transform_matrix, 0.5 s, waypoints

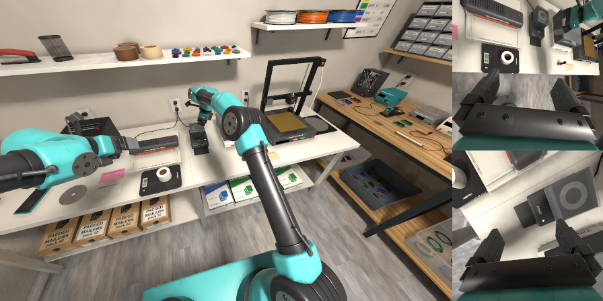R 822 -56 208, 9 37 -93, 97 -24 0, 94. L 482 226 382, 67 -34 -67, -13 -93 35, 94. Camera 49 -20 725, 70 -18 -70, -25 -97 0
right matrix: 0.221 0.971 0.094 0.822 0.899 -0.240 0.366 -0.056 0.378 0.004 -0.926 0.208; gripper: 0.094
left matrix: 0.736 -0.127 0.665 0.482 0.145 -0.930 -0.338 0.226 0.662 0.345 -0.666 0.382; gripper: 0.094

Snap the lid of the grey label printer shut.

right matrix: 0.121 0.992 0.044 0.793 0.917 -0.129 0.377 -0.061 0.380 -0.005 -0.925 0.227
left matrix: 0.736 -0.126 0.665 0.483 0.145 -0.930 -0.337 0.226 0.662 0.345 -0.666 0.382
